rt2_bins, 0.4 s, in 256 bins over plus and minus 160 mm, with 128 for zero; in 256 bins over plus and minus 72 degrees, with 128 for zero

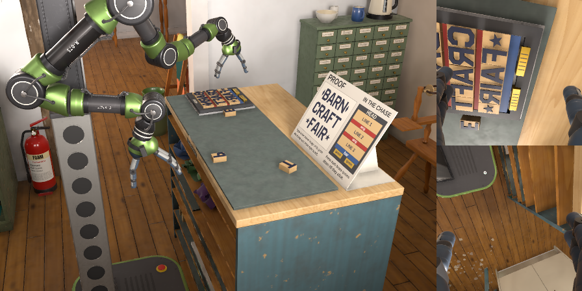R 109 -225 96, 27 -3 -96, 96 -11 27, 126, tips 0 -75 146, 12 74 147, -12 74 147. L 602 524 139, 1 1 -100, 100 10 1, 126, tips 0 75 146, 12 -73 147, -12 -74 146. Base. Camera -67 -1508 876, 25 85 -47, 96 -29 -1

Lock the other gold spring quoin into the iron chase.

0 128 128 128 128 128 128 0 128 128 128 128 128 128 128 128 128 59 109 138 127 128 139 0 128 128 128 128 128 128 128 128 128 128 128 128
